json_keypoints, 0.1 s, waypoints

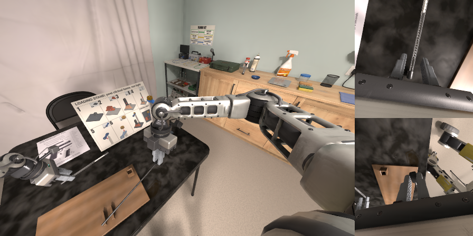R 388 -57 883, -15 21 -97, -82 -57 0, 13. L 555 338 734, 18 -34 -92, -88 -48 0, 32. Base. Camera 121 -31 1282, 74 -29 -61, -36 -93 0
{"right": {"points": [405.6, -81.2, 998.6, 401.4, -47.2, 882.5, 374.4, -66.0, 882.6]}, "left": {"points": [533.2, 378.0, 845.0, 532.7, 325.0, 734.3, 578.2, 350.1, 734.3]}, "base": [0.0, 0.0, 0.000]}

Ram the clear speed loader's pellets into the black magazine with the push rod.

{"right": {"points": [405.5, -81.3, 998.7, 396.0, -50.8, 882.6, 379.6, -62.3, 882.7]}, "left": {"points": [535.2, 376.1, 837.8, 534.3, 322.7, 727.2, 579.9, 347.6, 727.0]}, "base": [0.0, 0.1, 0.000]}
